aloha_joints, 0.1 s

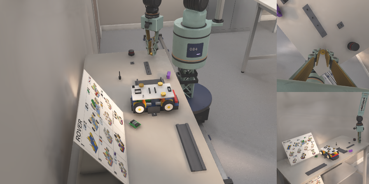R joints 50 27 141 0 12 -9, 341 -364 50, 0 0 -100, -66 -75 0, 23. Torso joints 104. Base. Camera 1847 -574 798, -81 6 -58, 9 100 -3
[0.864, 0.476, 2.454, 0.006, 0.214, -0.150, 0.13, 0.104, 0.000, 0.000, 0.000]

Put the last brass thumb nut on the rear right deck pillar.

[0.839, 0.479, 2.420, 0.003, 0.244, -0.226, 0.06, 0.104, 0.000, 0.000, 0.000]
